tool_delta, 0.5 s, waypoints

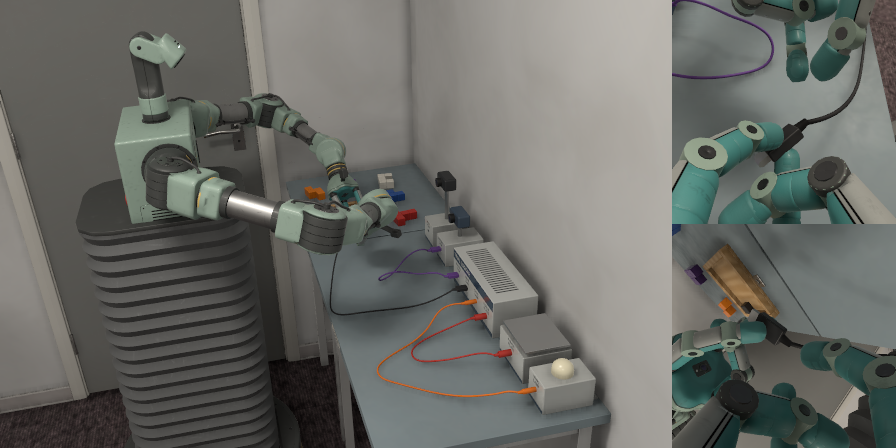R -15 908 1736, -26 59 77, -81 30 -50, 31, tips 0 28 103, 19 11 147, -18 10 147. L -19 927 1794, 22 62 -75, -80 -33 -50, 17, tips 0 -27 101, 10 -4 147, -11 -4 147. Base. Camera 1033, -3 46 89, 100 7 0

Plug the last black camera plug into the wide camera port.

R501500540506509496501t500500500i500500500m500500500 L500500500500500500485i492500497m509501497 B500500500
